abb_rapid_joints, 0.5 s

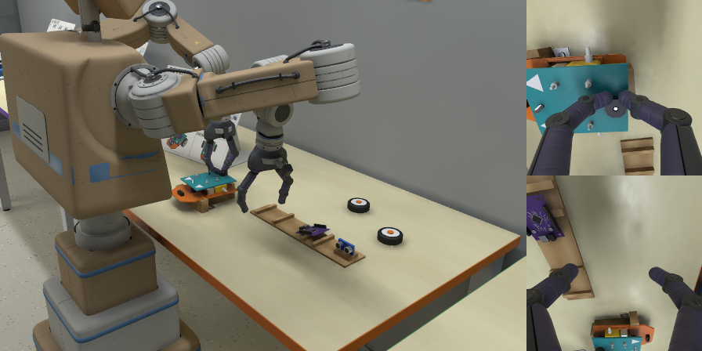R joints 111 46 -108 135 -70 5 9, 299 -236 105, 2 13 -99, -98 17 0, 80, tips 0 -49 146, 0 48 147. L joints 112 -6 -119 90 -59 20 1, 374 52 77, 0 2 -100, 100 -9 0, 5, tips 0 13 143, 0 -9 143. Torso joints 422. Base. Camera -373 -1062 613, 58 72 -38, 78 -63 1
T_ROB_R: MoveAbsJ [111.0,45.8,-107.5,135.5,-70.2,4.7,9.1], vmax, fine, tool0;
T_ROB_R: g_MoveTo 79.8;
T_ROB_R: Set_thumb [0.0,-48.8,146.2];
T_ROB_R: Set_index [0.0,47.6,146.6];
T_ROB_L: MoveAbsJ [112.4,-6.3,-119.5,90.0,-59.3,19.6,1.1], vmax, fine, tool0;
T_ROB_L: g_MoveTo 5.4;
T_ROB_L: Set_thumb [0.0,12.7,143.1];
T_ROB_L: Set_index [0.0,-9.3,143.2];
Set_torso [422.1];
Set_base [0.0,0.0,0.0];

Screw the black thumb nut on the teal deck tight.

T_ROB_R: MoveAbsJ [111.0,45.9,-107.5,135.6,-70.2,4.6,9.2], vmax, fine, tool0;
T_ROB_R: g_MoveTo 80.0;
T_ROB_R: Set_thumb [0.0,-48.6,146.2];
T_ROB_R: Set_index [0.0,48.0,146.6];
T_ROB_L: MoveAbsJ [114.0,-7.4,-121.1,90.4,-56.3,20.9,-12.9], vmax, fine, tool0;
T_ROB_L: g_MoveTo 0.0;
T_ROB_L: Set_thumb [0.0,-9.5,131.2];
T_ROB_L: Set_index [0.0,21.0,123.6];
Set_base [0.0,-0.1,0.0];
